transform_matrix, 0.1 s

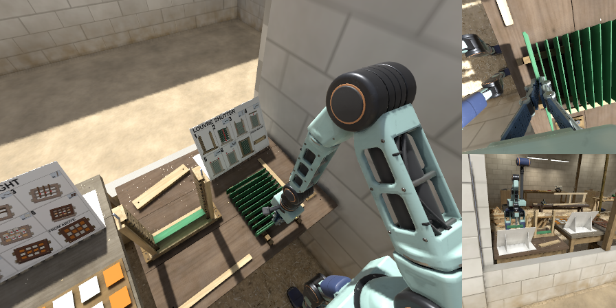R 362 -47 117, 4 0 -100, 100 -1 4, 4. Base. Camera 225 285 948, 50 -34 -79, -55 -83 1
matrix: 0.007 0.999 0.042 0.362 1.000 -0.007 0.003 -0.047 0.003 0.042 -0.999 0.117; gripper: 0.004
base: 0.000 0.000 0.000

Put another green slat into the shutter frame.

matrix: -0.003 0.990 0.140 0.376 1.000 0.000 0.015 -0.001 0.015 0.140 -0.990 0.123; gripper: 0.000
